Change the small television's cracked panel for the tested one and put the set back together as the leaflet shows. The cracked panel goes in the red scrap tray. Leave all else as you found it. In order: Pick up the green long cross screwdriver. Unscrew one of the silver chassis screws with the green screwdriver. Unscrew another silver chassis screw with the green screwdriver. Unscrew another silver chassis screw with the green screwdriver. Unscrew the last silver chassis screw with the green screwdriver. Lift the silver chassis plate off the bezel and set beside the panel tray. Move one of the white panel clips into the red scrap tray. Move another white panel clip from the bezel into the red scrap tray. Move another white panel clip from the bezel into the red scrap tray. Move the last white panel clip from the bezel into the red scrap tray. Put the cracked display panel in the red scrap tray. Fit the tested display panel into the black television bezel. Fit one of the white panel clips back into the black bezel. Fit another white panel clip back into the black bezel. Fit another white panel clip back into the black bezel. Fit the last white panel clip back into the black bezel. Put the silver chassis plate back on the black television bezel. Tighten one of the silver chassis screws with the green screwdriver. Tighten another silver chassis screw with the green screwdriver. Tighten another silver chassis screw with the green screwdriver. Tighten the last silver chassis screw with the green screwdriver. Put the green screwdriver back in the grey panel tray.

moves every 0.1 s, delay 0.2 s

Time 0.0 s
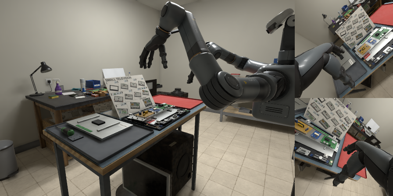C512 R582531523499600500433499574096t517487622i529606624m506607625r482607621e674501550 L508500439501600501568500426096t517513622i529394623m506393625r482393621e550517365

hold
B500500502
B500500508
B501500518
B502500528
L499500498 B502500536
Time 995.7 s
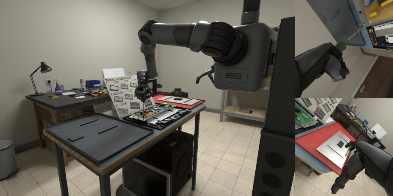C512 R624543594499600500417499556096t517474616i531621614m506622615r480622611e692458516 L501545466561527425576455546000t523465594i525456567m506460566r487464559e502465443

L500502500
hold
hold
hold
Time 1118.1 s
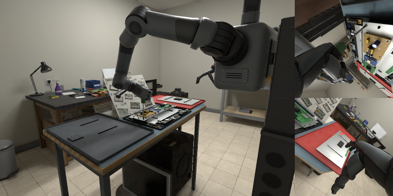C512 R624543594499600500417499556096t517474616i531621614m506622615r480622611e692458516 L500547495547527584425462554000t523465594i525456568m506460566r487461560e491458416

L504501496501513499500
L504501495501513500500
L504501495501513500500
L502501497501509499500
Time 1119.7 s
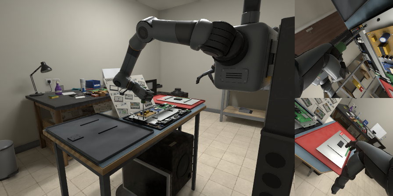C512 R625543594499600500417499556096t517474616i531621614m506622615r480622611e692458516 L506547489582528549462462584000t523465594i525456568m506460566r487461560e500461438

L501501497500507499500
L502501497500510499500
L501501498500507499500
hold
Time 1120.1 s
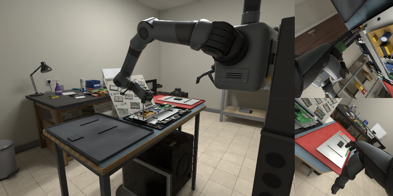C512 R624543594499600500417499556096t517474616i531621614m506622615r480622611e692458516 L507547488585528544467462587000t523465594i525456568m506460566r487461560e501462440

hold
hold
L499498501501498499500
L499495503501496499500
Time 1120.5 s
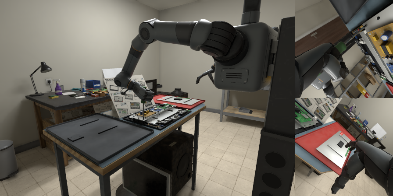C512 R624543594499600500417499556096t517474616i531621614m506622615r480622611e692458516 L507547487587528541470463588000t523465594i525456568m506460566r487461560e502462442

L498493503501496499500m500500498r500502499
L499491502501496500500m500500497r500505498
L499494503500491500500m500500495r500506497
L498496506500485500500m500499494r500505497
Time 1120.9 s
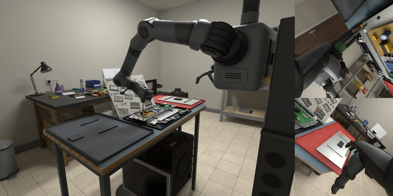C512 R624543594499600500417499556096t517474616i531621614m506622615r480622611e692458516 L506546488585527546465463586000t523465594i525456568m506460566r487461560e502461441

L496498507500482500500r500502497
L495500506500481500500r500499498
L495501505500481500500e493491480
L495500505500481501500e492491479
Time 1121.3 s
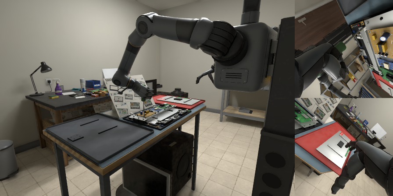C512 R624543594499600500417499556096t517474616i531621614m506622615r480622611e692458516 L505544492572527564447463576000t523465594i525457567m506461565r487466558e500457437

L494500505500481501500e494491481
L493500506500481500500e494492482
L492500505500481500500e495493481
L492500504500481500500e496492481
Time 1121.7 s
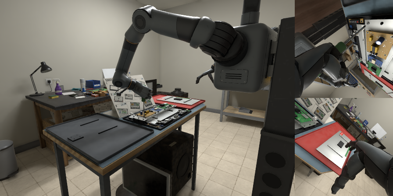C512 R624543594499600500417499556096t517474616i531621614m506622615r480622611e692459516 L501545495551527582427462557000t523465594i525457567m506461565r487465558e497453428

L492500503500482500500e496493481
L491499502500482500500e496493480
L491499502499481500500e496495477
L492499501499481500500e495498472
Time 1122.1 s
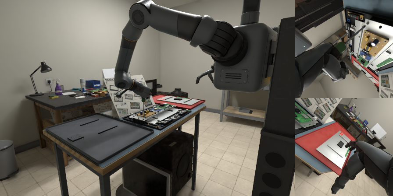C512 R624543594499600500417499556096t517474616i531621614m506622615r480622611e692458516 L496545497525526593414462534000t523465594i525457567m506461565r487465558e495450420

L492499500500481500500e494501468
L492499500500481500500e495501471
L492500500500481500500e497500477
L492500500500482500500e498503477
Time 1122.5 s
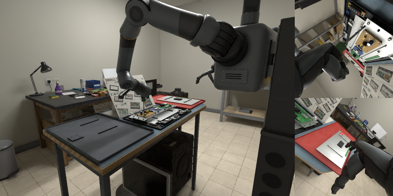C512 R624543594499600500417499556096t517474616i531621614m506622615r480622611e692459516 L492545498498526596408463508000t523465594i525457567m506461565r487465558e493450408

L492500498500482500500e497507473
L492500497500481500500e497508473
L491499496500481500500e498510475
L492499495500483500500
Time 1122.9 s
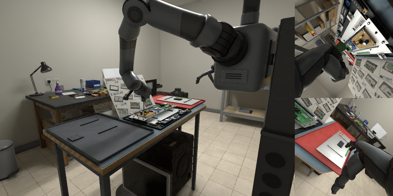C512 R624543594499600500417499556096t517474616i531621614m506622615r480622611e692459516 L487545497471526592409463482000t523465594i525457567m506461565r487465558e491452397

L496499497500489500500
hold
hold
L497501499500492500500
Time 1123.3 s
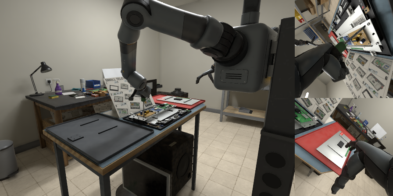C512 R624543594499600500417499556096t517474616i531621614m506622615r480622611e692459516 L483544495452526584415463463000t523465594i525457567m506461565r487465558e490456388

L494501497500485500500
L494501495500485500500
L496500495500489500500
L497499496500491500500
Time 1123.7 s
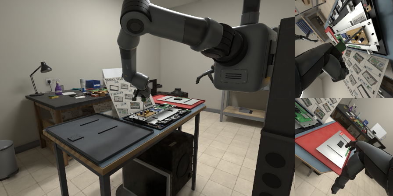C512 R624543594499600499417499556096t517474616i531621614m506622615r480622611e692459516 L481545495441526576421462452000t523465594i525457567m506461565r487465558e490462383

L497499498501489500500
L495500497501485500500
L493500495500482501500
L493501492500481501500
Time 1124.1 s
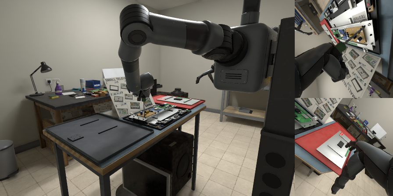C512 R624543594499600500417499556096t517474616i531621614m506622615r480622611e692459516 L479545493429527565430463439000t523465594i525457567m506461565r487465558e490470376

L494501492500480501500
L495500492500480500500
L496499493500481500500
L497499493500481501500e496499520
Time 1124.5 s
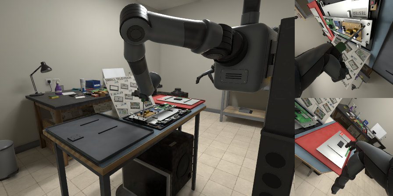C512 R624543594499600500417499556096t517474616i531621614m506622615r480622611e692459516 L476545489414527542450463422000t523465594i525457567m506461565r487465558e489468381

L498499492500480501500
L499498492500480500500
L499499492500481500500
L499499492501481500500
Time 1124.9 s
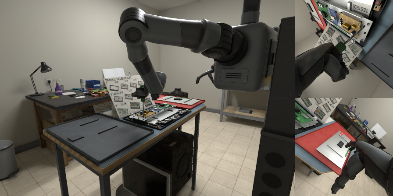C512 R624543594499600500417499556096t517474616i531621614m506622615r480622611e692458516 L474545484405527516474462411000t523465594i525457567m506461565r487465558e487468388

L500499493501481500500
L501499493500480501500e499504525
L502499492500480501500
L503498492501481500500
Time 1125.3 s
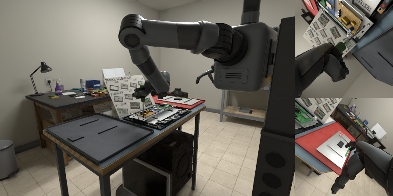C512 R624543594499600500417499556096t517474616i531621614m506622615r480622611e692458516 L474545479404527489500462407000t523465594i525457567m506461565r487465558e486471396

L503498492501481500500
L503499492500481500500
L503500493500481500500e502502522
L502500495500484501500e503500521
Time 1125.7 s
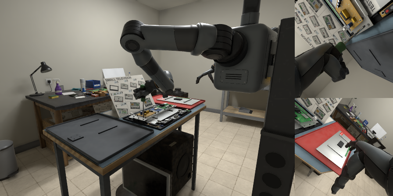C512 R624543594499600500417499556096t517474616i531621614m506622615r480622611e693459516 L475545474412527462527462411000t523465594i525457567m506461565r487465558e486474405

L502499497500487501500
L502499497500490500500
L501498497501493500500
L501499498
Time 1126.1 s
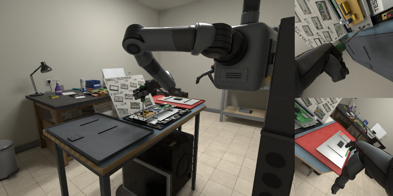C512 R624543594499600500417499556096t517474616i531621614m506622615r480622611e692458516 L477545471422526443546462420000t523465594i525457567m506461565r487465558e487475413

hold
hold
L500500499500500499500
L500501498
